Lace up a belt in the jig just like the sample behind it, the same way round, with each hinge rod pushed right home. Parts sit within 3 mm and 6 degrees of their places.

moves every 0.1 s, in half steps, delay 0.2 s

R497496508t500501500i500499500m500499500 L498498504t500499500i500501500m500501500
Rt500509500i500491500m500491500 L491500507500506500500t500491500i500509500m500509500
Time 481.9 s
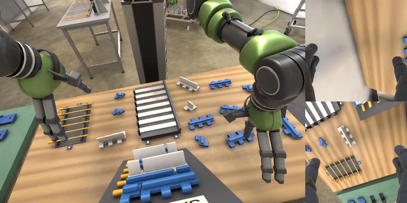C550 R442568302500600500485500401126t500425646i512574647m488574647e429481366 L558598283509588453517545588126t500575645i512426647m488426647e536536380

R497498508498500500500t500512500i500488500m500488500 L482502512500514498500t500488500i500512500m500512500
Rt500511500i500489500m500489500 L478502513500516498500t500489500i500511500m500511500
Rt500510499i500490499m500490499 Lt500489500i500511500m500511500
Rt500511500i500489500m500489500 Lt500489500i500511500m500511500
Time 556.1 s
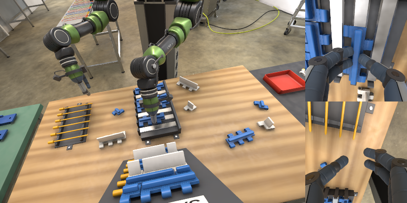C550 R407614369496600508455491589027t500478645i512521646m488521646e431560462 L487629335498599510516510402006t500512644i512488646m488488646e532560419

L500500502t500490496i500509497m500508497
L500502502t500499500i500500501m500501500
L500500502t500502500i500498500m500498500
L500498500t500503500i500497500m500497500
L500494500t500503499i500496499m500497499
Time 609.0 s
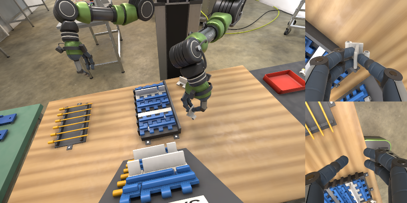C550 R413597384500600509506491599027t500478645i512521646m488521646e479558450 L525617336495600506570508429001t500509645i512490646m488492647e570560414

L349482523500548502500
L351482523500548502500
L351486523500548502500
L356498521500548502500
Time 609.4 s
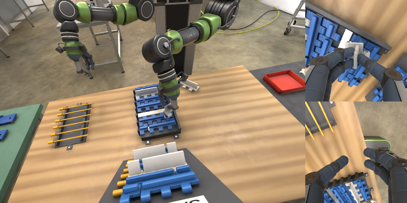C550 R413597384500600509506491599027t500478645i512521646m488521646e479558450 L501615339497600507549508413001t500509645i512490646m488492647e561559407

L368514518500546502500
L404536513500536502500
L445550509502524502500
L479544506
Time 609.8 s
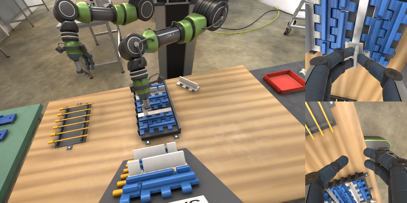C550 R413597384500600509506491599027t500478645i512521646m488521646e479558450 L476616343499600508522508403001t500509645i512490646m488492647e546555401

hold
L502508502
hold
hold
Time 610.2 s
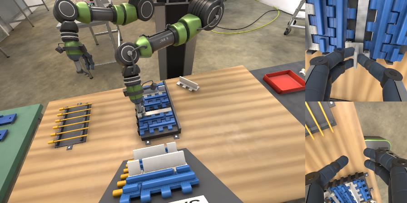C550 R413597384500600509506491599027t500478645i512521646m488521646e479558450 L473622343499600509517509402001t500509645i512490646m488492647e544554400

hold
hold
hold
L504498500
hold
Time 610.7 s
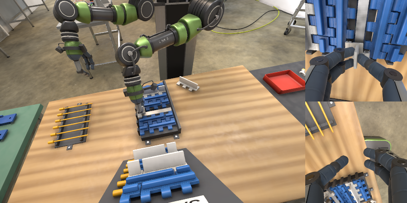C550 R413597384500600509506491599027t500478645i512521646m488521646e479558450 L473622343498600509517509402001t500509645i512490646m488492647e544554400

hold
L504504500502508502500
L506508501504514502500
L506514501504514502500
L506518501
L504516500
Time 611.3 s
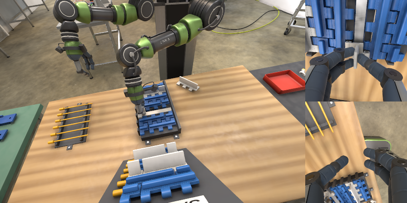C550 R413597384500600509506491599027t500478645i512521646m488521646e479558450 L473622343498599510513510401001t500509645i512490646m488492647e545554400

L502512500
L502506500t500489495i500510495
hold
hold
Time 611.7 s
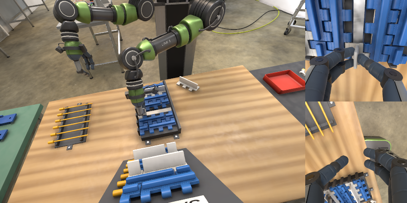C550 R413597384500600509506491599027t500478645i512521646m488521646e479558450 L474625343498599511510511401001t500509645i512490646m488492647e545554400

hold
L502500502t500491496i500507497m500508496
Lt500497499i500503499m500503499
Lt500501500i500499500m500499500
L502498500t500502500i500498500m500498500
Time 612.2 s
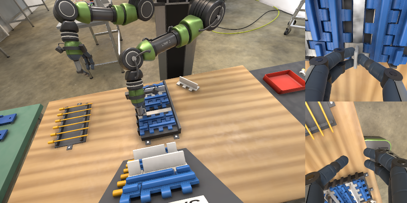C550 R413597384500600509506491599027t500478645i512521646m488521646e479558450 L474625343498599511510511401001t500509645i512490646m488492647e545554400

L502494500t500503500i500497500m500497500
L502488500t500504500i500496500m500496500
L504470502500502500500t500510500i500490500m500489500
L509454509500504500500t500509500i500493500
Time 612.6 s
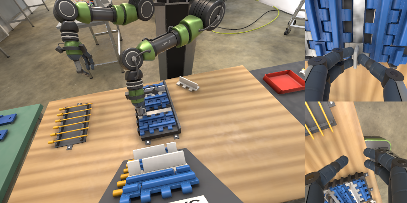C550 R413597384500600509506491599027t500478645i512521646m488521646e479558450 L474625343498599511510511401007t500512645i512487646m488489647e545554400

L534456529500514500500t500507500i500495500
L563470554500524500500
L590490574498534500500
L603500584498538500500
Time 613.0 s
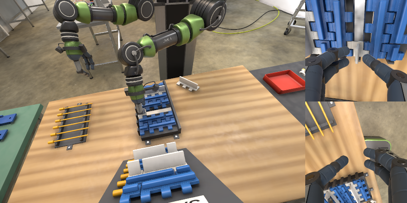C550 R412597384500600509506491599027t500478645i512521646m488521646e479558450 L476619345499599511506511401025t500521645i512480646m488479647e551556403

L609508588498540500500
L608510590500540500500
L608512590500542500500
L607512588500542500500
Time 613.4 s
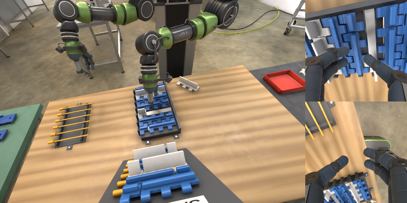C550 R413597384500600509506491599027t500478645i512521646m488521646e479558450 L492619358501600510486510401026t500522645i512480646m488479647e570560416

L607512588500540500500
L607512588500540500500
L608512590500540500500
L606512590498540500500
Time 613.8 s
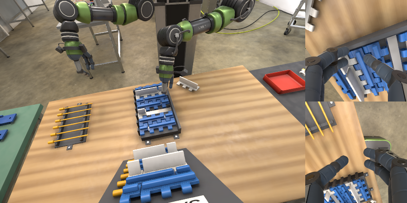C550 R413597384500600509506491599027t500478645i512521646m488521646e479558450 L509621371503600509464509407026t500522645i512480646m488478647e590558427

L605514588498540500500
L597516581498538500500
L580522565500532500500
L558528547500524500500
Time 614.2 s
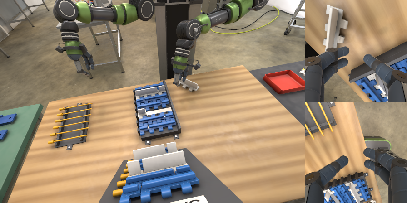C550 R413596384500600509506491599027t500478645i512521646m488521646e479558450 L526623385505600507444508417026t500522645i512480646m488478647e610550436

L534524527
hold
hold
hold
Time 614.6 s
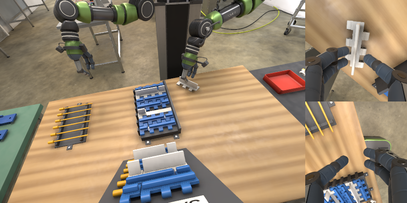C550 R413596384500600509506491599027t500478645i512521646m488521646e479558450 L535627393506600506434508425026t500522645i512480646m488478647e617546439

hold
hold
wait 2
L498500502
hold
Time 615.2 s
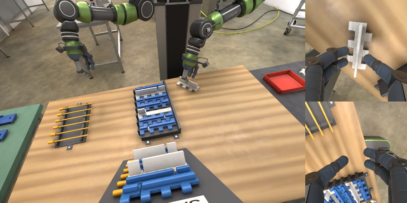C550 R413596384500600509506491599027t500478645i512521646m488521646e479558450 L535627393506600506434508425026t500522645i512480646m488478647e617545439

hold
hold
L498512500t500496500i500503500m500505499
L496524500502502500500i500504500m500506499
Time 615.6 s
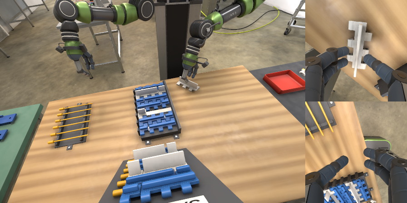C550 R413596384500600509506491599027t500478645i512521646m488521646e479558450 L535627393506600506434508425026t500522645i512480646m488478647e617546439

L496530500t500496500i500504500m500505500
L498528502t500496500i500504500m500504500
L500518500t500496500i500504500m500504500
Lt500496500i500504500m500505500
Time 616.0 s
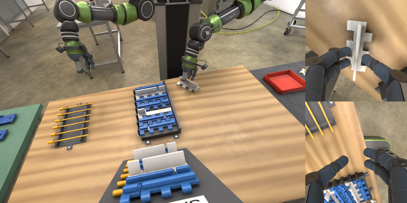C550 R413596384500600509506491599027t500478645i512521646m488521646e479558450 L534631393506600507433509426016t500517645i512484646m488484647e616547439

L500502500t500496500i500504500m500505500
L500496500500498500500t500496500i500504500m500505500
L498476500500494500500t500496500i500504500m500505500
L496452498500486500500t500496500i500504500m500505500
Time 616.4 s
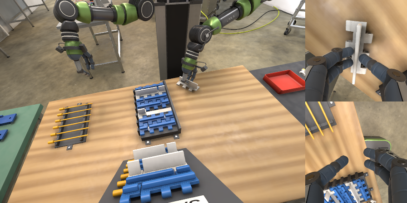C550 R413596384500600509506491599027t500478645i512521646m488521646e479558450 L534633393506600507434509426007t500513645i512488646m488489647e615547439

L487422487500476500500t500501500i500505500m500501500
L472404471500468500500t500497499i500502499m500502499
L453404448498460500500t500492496i500504497m500506497
L434418426498456500500t500487494i500506497m500509496
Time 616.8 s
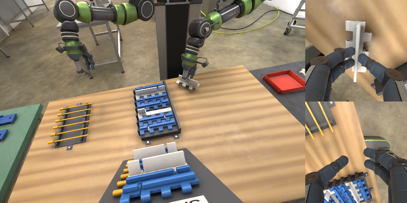C550 R413596384500600509506491599027t500478645i512521646m488521646e479558450 L533623391505600508442509419004t500512646i512491647m488491647e616547438

L422440411500454500500t500487494i500508497m500510496
L412454402500454500500i500509497
L409464397500454498500t500489495i500509496
L409468395500456498500
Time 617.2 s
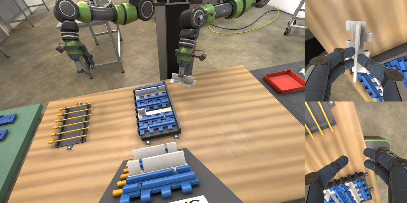C550 R413596384500600509506491599027t500478645i512521646m488521646e479558450 L523612381503600508460509409001t500509644i512491646m488492646e606552436

L409468397500456498500
L409470397498456500500
L409482397498454500500
L412500402498454500500
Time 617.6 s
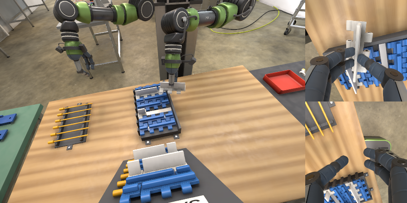C550 R413597384500600509506491599027t500478645i512521646m488521646e479558450 L507607362501600509487509401001t500510644i512491646m488492647e580560422

L431538421498458500500
L453572446498464500500
L476588472498474500500
L491580489
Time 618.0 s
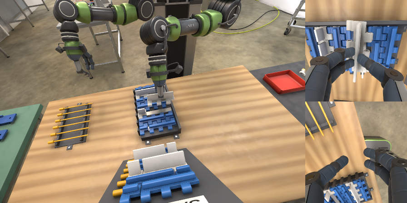C550 R413597384500600509506491599027t500478645i512521646m488521646e479558450 L494611348500600509511509401001t500510644i512491646m488492647e563559410

L500554498
hold
hold
L502502502
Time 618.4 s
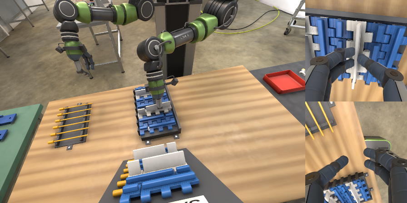C550 R413597384500600509506491599027t500478645i512521646m488521646e479558450 L493621346499600508517509402001t500509644i512491646m488492647e561559409

hold
hold
L502500500508504499500t500490496m500511495
L502502498514506499500
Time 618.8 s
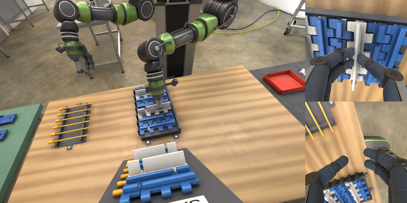C550 R413597384500600509506491599027t500478645i512521646m488521646e479558450 L493622346499600508517508402001t500509644i512491646m488492647e561559409

L502508498514506497500
L502514498510504499500
L502518500
L502512502
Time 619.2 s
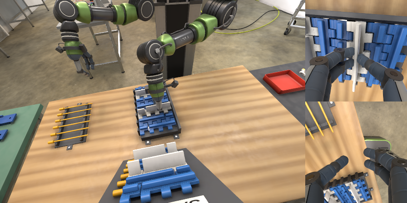C550 R413597384500600509506491599027t500478645i512521646m488521646e479558450 L493623346500599515515515402001t500509644i512490646m488492647e559559407

L502506502
hold
hold
hold
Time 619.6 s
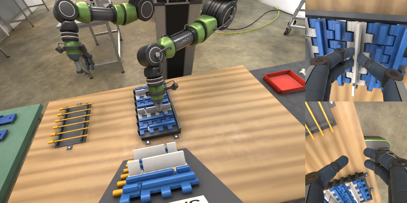C550 R413597384500600509506491599027t500478645i512521646m488521646e479558450 L493624346500599516514515402001t500509644i512491646m488492647e559558407

R492508479500498500500t500503500i500496500m500496500 L502502502t500493497i500507497m500508496
R482520456500496500500t500504500i500495500m500495500 Lt500498499i500502499m500503499
R469534425500492500500 Lt500501500i500499500m500499500
R458546404500490500500t500504500i500496500m500496500 L502500502t500502500i500498500m500498500
R452552387500490500500i500498499m500498499 L502496502t500503500i500497500m500497500
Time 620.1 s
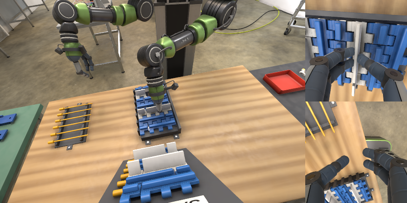C550 R411598380500600509505491599020t500480645i512518646m488518646e474559447 L493624346500599516514515402002t500510644i512490646m488491647e559558407

R448554381498490500500t500509497i500492498m500492498 L502490500t500504500i500496500m500496500
R449554377498488500500t500502500i500498500m500498500 L510474499500496500500t500510500i500491500m500490500
R449554377498488502500t500507497i500494498m500494498 L527460494498492500500t500509501
R449556377498488502500t500497502i500503501m500503501 L562458485498482500500m500493500
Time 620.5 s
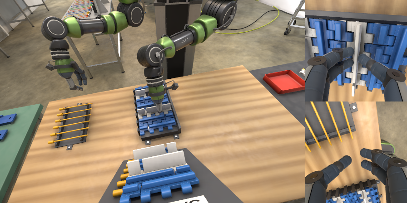C550 R403607363500600510499490600009t500487644i512513645m488513645e461560435 L493624346500599516514515402010t500514645i512487646m488487647e559559407

R449556377498488502500 L596468477496472500500
R449556377498488502500 L623480469498466500500
R449554377498488502500 L636488466496462500500
R449554379498488500500 L640490464496462500500
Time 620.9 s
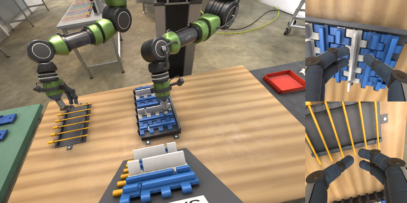C550 R395616343500600510492490599011t500485645i512514646m488514646e448557419 L503618343498599514524514404025t500522645i512480646m488479647e565560410

R450556385498488500500 L640492464496460500500
R460554408 L640492464496460500500
R472548433498494502500 L640492464496460498500
R485532465498496502500 L642492465496462498500
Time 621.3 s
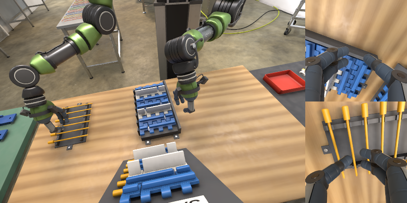C550 R386626323499600510486490598013t500484646i512515646m488515646e434547399 L524616337495599512544513411025t500522645i512480646m488479647e572560416

R493516485 L642492465496462498500
L640492466496462498500
L633492468496462496500
R502498502 L615494470496468496500
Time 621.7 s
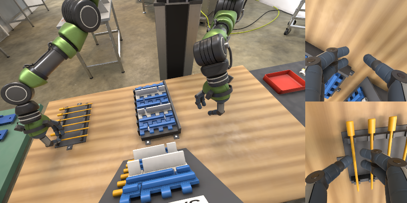C550 R383631317499600510484490598013t500484646i512515646m488515646e430541393 L546615331493599509562512422025t500522645i512480646m488479647e573560420

L591494476496474496500
L558496483
hold
hold
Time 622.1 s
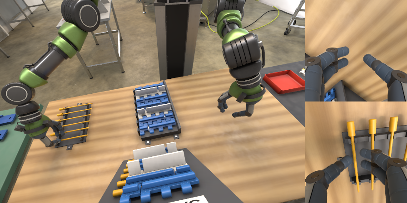C550 R383631317499600509484491598013t500484646i512515646m488515646e430541393 L563614327492599507574510433025t500522645i512480646m488479647e573560419

hold
hold
hold
hold
hold
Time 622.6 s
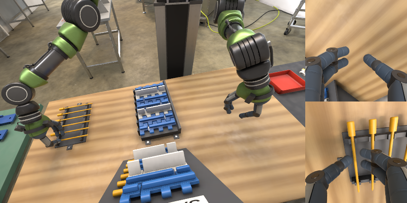C550 R383632317499600509484491598013t500484646i512515646m488515646e430541393 L566614326493600506576509436025t500522645i512480646m488479647e573560419

R504496502 L502500502
hold
hold
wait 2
R502508500
